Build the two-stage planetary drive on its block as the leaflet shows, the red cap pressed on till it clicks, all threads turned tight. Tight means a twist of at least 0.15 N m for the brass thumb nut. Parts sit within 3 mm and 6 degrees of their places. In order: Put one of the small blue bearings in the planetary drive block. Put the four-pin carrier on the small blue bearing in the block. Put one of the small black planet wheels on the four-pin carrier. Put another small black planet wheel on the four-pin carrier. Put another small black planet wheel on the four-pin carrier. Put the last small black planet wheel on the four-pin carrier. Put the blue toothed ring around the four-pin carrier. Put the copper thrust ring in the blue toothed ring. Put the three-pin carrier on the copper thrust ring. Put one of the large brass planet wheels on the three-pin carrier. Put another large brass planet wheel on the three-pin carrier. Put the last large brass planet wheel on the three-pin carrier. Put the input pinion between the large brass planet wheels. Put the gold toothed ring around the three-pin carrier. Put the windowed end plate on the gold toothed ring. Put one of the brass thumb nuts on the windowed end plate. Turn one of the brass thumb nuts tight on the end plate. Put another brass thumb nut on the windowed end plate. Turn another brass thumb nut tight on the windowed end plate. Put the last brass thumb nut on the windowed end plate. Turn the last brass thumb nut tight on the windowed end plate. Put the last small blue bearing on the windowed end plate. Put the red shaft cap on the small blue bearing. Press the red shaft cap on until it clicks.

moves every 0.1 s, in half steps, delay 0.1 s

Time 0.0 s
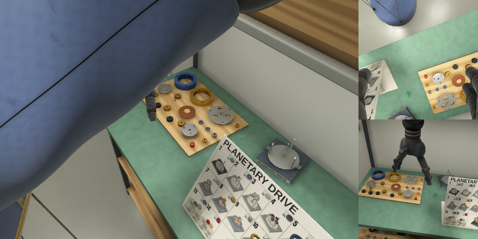C545 R476624401500600500484500599152t500408677i515590678m485590678e508507302

R497498500
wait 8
R499500499t500501500i500499500m500499500
R503504486t500509500i500491500m500491500
R510512469t500512500i500488500m500488500
R517524444t500511500i500489500m500489500
R525536423t500509499i500490499m500490499
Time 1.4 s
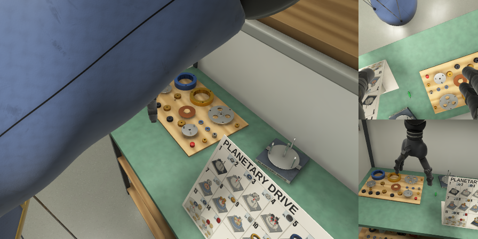C545 R478626397500600500484500599139t500418677i515580679m485580679e512508296

R530540411t500507500i500489500m500489500e539520424
R531542407t500506500i500489500m500489500e536518421
R530540408t500506500i500489500m500489500e535520417
R530542411t500507500i500489500m500489500e532526419
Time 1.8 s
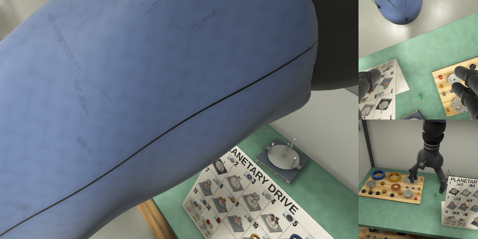C545 R485635378500600500484500599118t500427677i515568678m485568678e519512280

R530542411t500507500i500489500m500489500e529526419
R530542411499500499500t500508500i500489500m500489500e526526419
R530542411t500508500i500488500m500488500e525528415
R530544411t500509499i500488497m500488497e521530416
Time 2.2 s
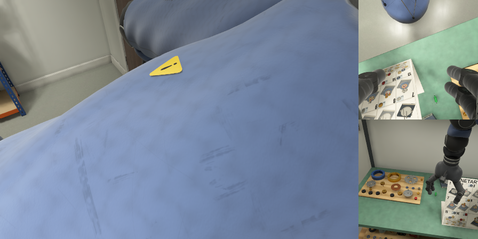C545 R492644359500600500484500599097t500435677i515555678m485555678e525518262

R529540414t500509500i500488492m500488492e518528416
R528538418t500509500i500488486m500488486e514526420
R521530437t500509500i500488485m500488485e508520438
R513520461t500511494i500489489m500489489
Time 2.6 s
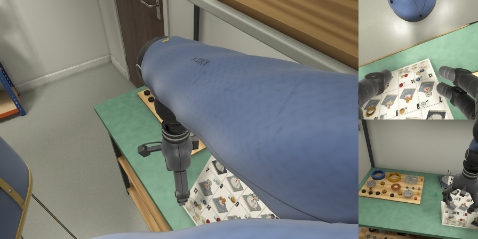C545 R498653341500600500484500599070t500446677i515538668m485538668e528523246

R504508483t500512490i500490495m500490495
Rt500512485i500491498m500491498
Rt500512487i500494500m500494500
R499496501t500510491i500495500m500495500
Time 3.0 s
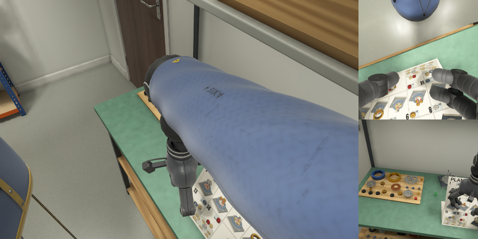C545 R500655337500600500484500599042t500461665i515526660m485526660e528523244

Rt500508496i500496500m500496500
Rt500506499
R497496503t500505500
Rt500507500
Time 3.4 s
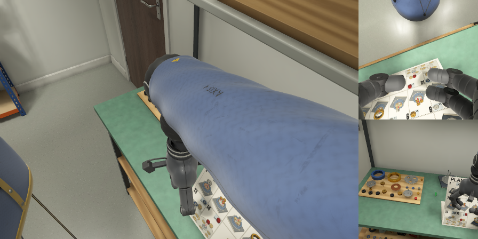C545 R500655337500600500484500599028t500471658i515522660m485522660e528523244

Rt500506498i500496498m500496498
Rt500503500i500499500m500499500
Rt500504498i500496498m500496498
Rt500500501i500502501m500502501
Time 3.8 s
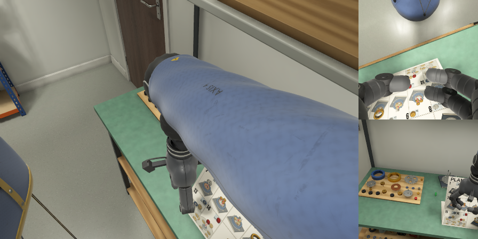C545 R500655337500600500484500599018t500478657i515519659m485519659e528523244

R497496503
hold
hold
Re499506493
hold
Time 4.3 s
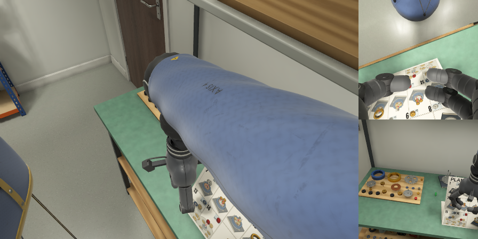C545 R500654337500600500484500599022t500477658i515521660m485521660e528523244

Re498508491
hold
Re496510490
Re495510488
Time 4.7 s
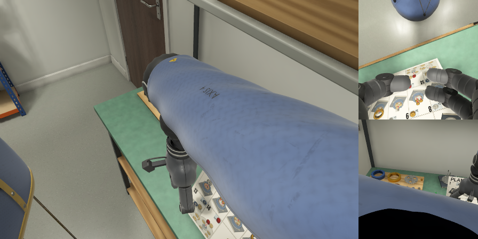C545 R500654337500600500484500599022t500477658i515522660m485522660e527524243

Re495512488
Re495508488
Re493510490
Re493512490
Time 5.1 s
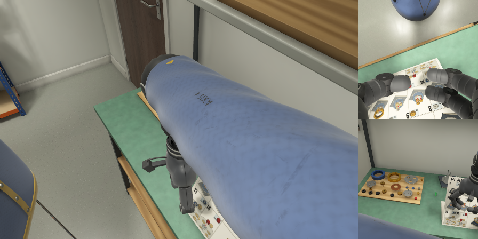C545 R500654337500600500484500599022t500477658i515522660m485522660e525526242

Re492514488
Re491514487
Re491516487
R497496503e491516487
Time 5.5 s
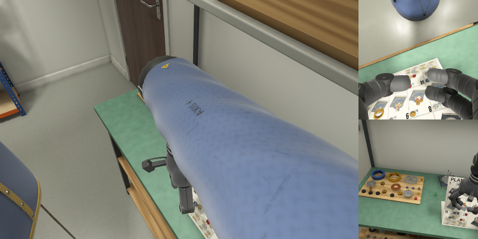C545 R500654337500600500484500599022t500477658i515522660m485522660e523528240

Re491516487
Re489516485
Re489518485
Re488520487
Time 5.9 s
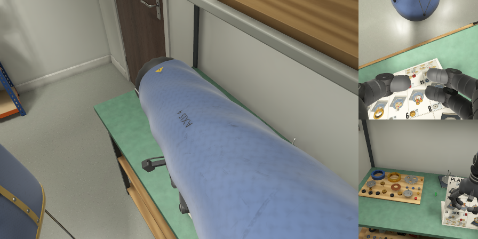C545 R499654337500600500484500599022t500477658i515522660m485522660e521531238

R499496501e487520485
Re487520485
Re487520485
Re486520488
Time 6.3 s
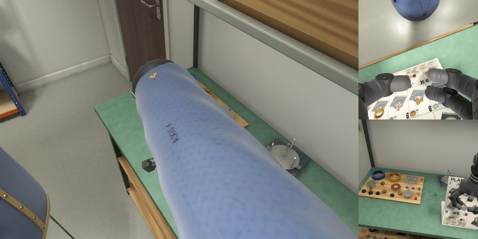C545 R500654337500600500484500599022t500477658i515522660m485522660e517534236

Re486522488
Re486522488
Re486522488
Re486522488
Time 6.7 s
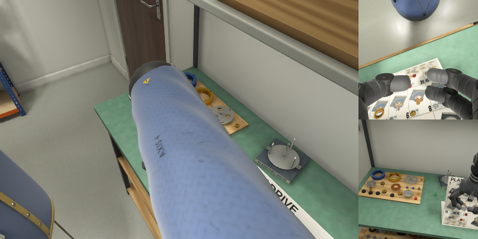C545 R500654337500600500484500599022t500477658i515522660m485522660e514538234

Re485522489
Re485524489
Re485524489
Re485524489
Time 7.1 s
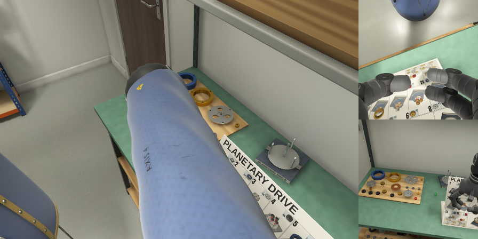C545 R500654337500600500484500599022t500477658i515522660m485522660e510542232

Re485524489
Re483524491
Re483524491
Re485524492
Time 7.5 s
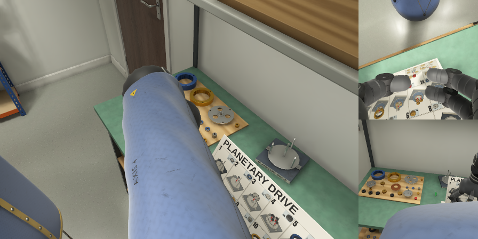C545 R499654337500600500484500599022t500477658i515522660m485522660e507547230

Re485524492
Re483524494
Re483526494
Re483524494
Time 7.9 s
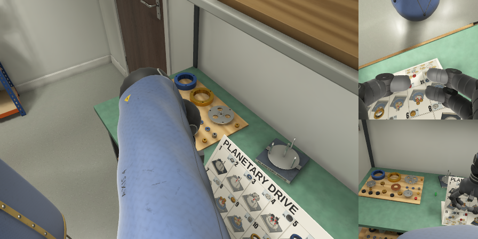C545 R499654337500600500484500599022t500477658i515522660m485522660e503551229

Re483524494
Re485524495
Re483524496
R500498503e483524496
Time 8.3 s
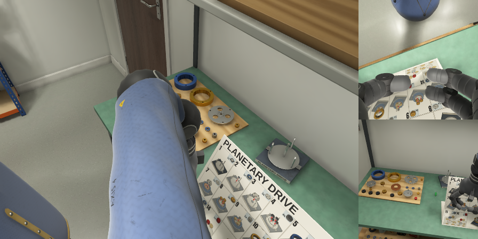C545 R499654337500600500484500599022t500477658i515522660m485522660e499556228

Re483524496
Re483524496
Re482524498
Re485522498
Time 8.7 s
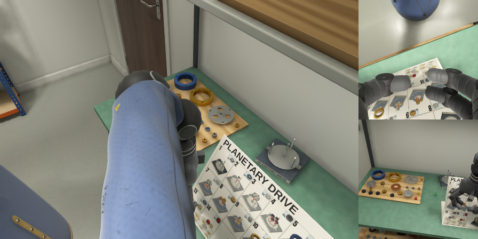C545 R500654337500600500484500599022t500477658i515522660m485522660e495560227

Re486518499
Re489516499
Re492516500
Re492514500
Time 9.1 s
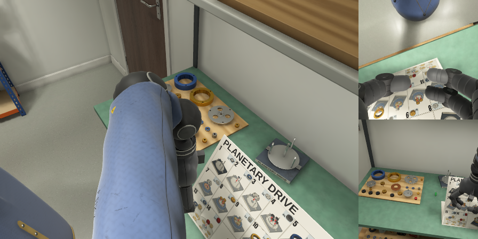C545 R500654337500600500484500599022t500477658i515522660m485522660e492563227

R497500503e493514498
Re493512498
Re494512500
hold
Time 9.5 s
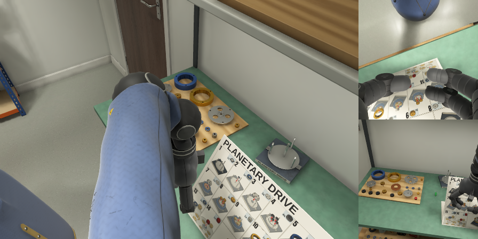C545 R500654337500600500484500599022t500477658i515522660m485522660e490565228

Re497510497
hold
hold
hold
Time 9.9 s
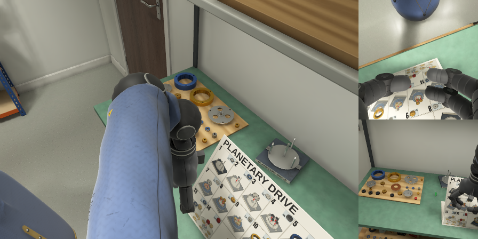C545 R500654337500600500484500599022t500477658i515522660m485522660e489566228

hold
hold
Re499506499
hold
R499496501e490512498
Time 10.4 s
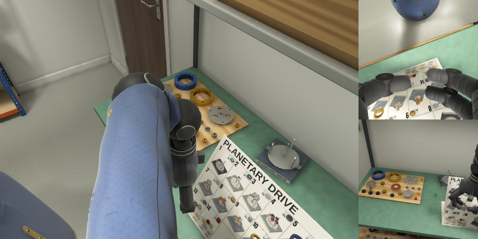C545 R499655337500600500484500599022t500477658i515522660m485522660e488567228

Re486516499
Re482522501
R497498503e483520502
Re484520501
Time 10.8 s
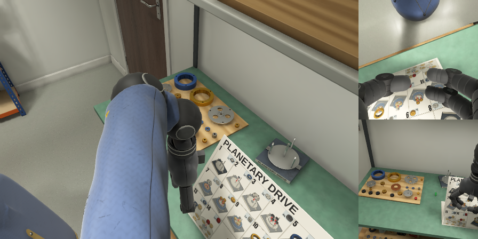C545 R499654337500600500484500599022t500477658i515522660m485522660e485570228

Re487516501
R497500500
hold
hold
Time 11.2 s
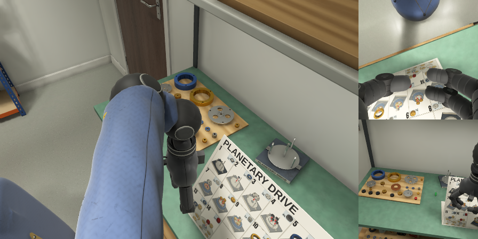C545 R499654337500600500484500599022t500477658i515522660m485522660e483572228

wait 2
R497498503
B500506504
B500516511
B500528518
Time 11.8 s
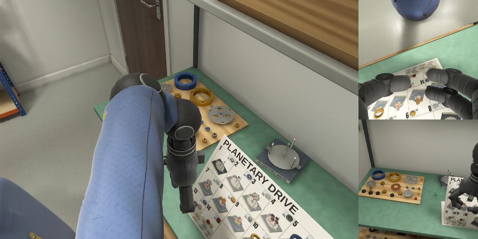C545 R499654339500600500484500599022t500477658i515522660m485522660e483572233

B500539525
B500549532
B500557537
B500563541
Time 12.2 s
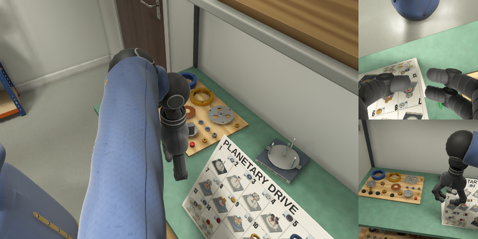C545 R493654367500600500476500597022t500477658i515522660m485522660e486572263

B499567543
B499569545
B499568544
B499565543
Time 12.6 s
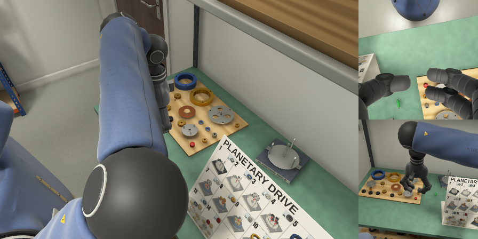C545 R478654410500600500464500593022t500477658i515522660m485522660e484572305

B499560539
B500553534
B500544529
B500533522
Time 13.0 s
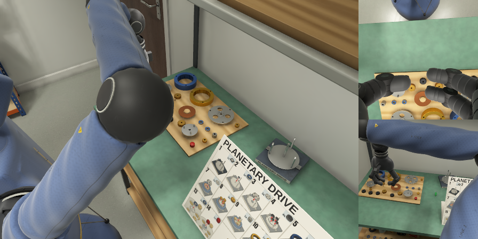C545 R461654445500600500454500589022t500477658i515522660m485522660e479572339

B500522514
B500510507
hold
hold
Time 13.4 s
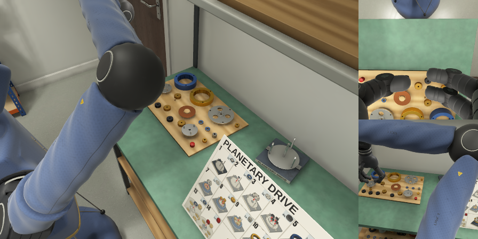C545 R454654456500600500451501587022t500477658i515522660m485522660e477572348

hold
hold
hold
hold
